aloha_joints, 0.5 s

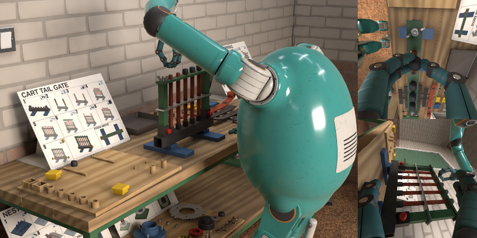R joints 68 79 -124 115 46 71 -10, 287 -174 963, 23 95 21, -24 -16 96, 126, tips 0 -75 146, 12 74 147, -12 74 147. L joints 122 47 -81 83 -61 98 64, 444 70 1192, 0 1 -100, 100 2 0, 11, tips 0 13 144, 12 -13 146, -12 -18 146. Torso joints 488. Base. Camera -721 1568 1523, 58 -77 -28, -80 -60 -1
[2.122, 0.827, -1.421, 1.452, -1.065, 1.713, 1.121, 0.09, 0.000, 0.013, 0.144, 0.012, -0.013, 0.146, -0.012, -0.018, 0.146, 1.189, 1.377, -2.172, 2.005, 0.797, 1.236, -0.175, 1.00, 0.000, -0.075, 0.146, 0.012, 0.074, 0.147, -0.012, 0.074, 0.147, 0.488, 0.000, 0.000, 0.000]

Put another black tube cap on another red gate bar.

[2.145, 0.727, -1.443, 1.418, -1.048, 1.668, 1.174, 0.00, 0.000, -0.004, 0.136, 0.012, -0.002, 0.142, -0.012, -0.001, 0.140, 1.189, 1.377, -2.172, 2.006, 0.797, 1.236, -0.176, 1.00, 0.000, -0.075, 0.146, 0.012, 0.074, 0.147, -0.012, 0.074, 0.147, 0.488, 0.000, 0.000, 0.000]
